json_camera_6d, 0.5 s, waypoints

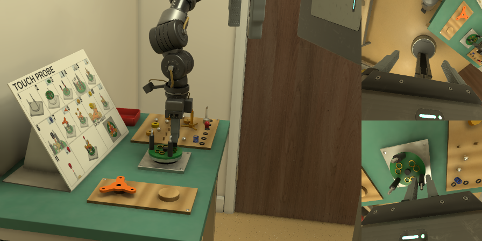R -16 44 1429, -4 94 34, 12 -34 93, 22. L 110 -166 871, -3 94 34, -18 -34 92, 110. Camera 592, 3 -94 -34
{"right": {"position": [-0.016, 0.044, 1.429], "rotation": [-0.993, -0.074, 0.097, 0.117, -0.338, 0.934], "gripper": 0.022}, "left": {"position": [0.110, -0.166, 0.871], "rotation": [-0.983, 0.037, -0.182, -0.184, -0.343, 0.921], "gripper": 0.110}}

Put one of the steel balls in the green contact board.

{"right": {"position": [-0.014, -0.001, 1.413], "rotation": [-0.993, -0.074, 0.096, 0.116, -0.337, 0.934], "gripper": 0.022}, "left": {"position": [0.110, -0.166, 0.871], "rotation": [-0.982, 0.037, -0.184, -0.185, -0.343, 0.921], "gripper": 0.110}}
